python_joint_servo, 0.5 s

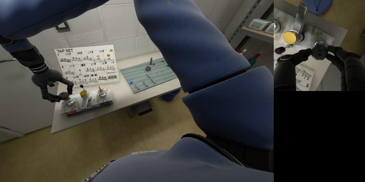R joints 115 -7 -103 98 -69 23 82, 582 303 147, -2 3 -100, -42 91 4, 45, tips 0 -34 176, 15 34 178, -15 33 178. Torso joints 579. Base. Camera 130 -22 591, 62 -18 -77, -28 -96 0
arm.servo_j([2.013, -0.123, -1.790, 1.706, -1.199, 0.408, 1.433])
arm.gripper.move(0.045)
arm.move_thumb(0.000, -0.034, 0.176)
arm.move_index(0.015, 0.034, 0.178)
arm.move_middle(-0.015, 0.033, 0.178)
torso.move(0.579)
base.move(0.000, 0.000, 0.000)

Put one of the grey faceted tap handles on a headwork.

arm.servo_j([1.997, -0.126, -1.798, 1.708, -1.193, 0.390, 1.435])
arm.gripper.move(0.030)
arm.move_thumb(0.000, -0.020, 0.173)
arm.move_index(0.015, 0.022, 0.175)
arm.move_middle(-0.015, 0.022, 0.175)
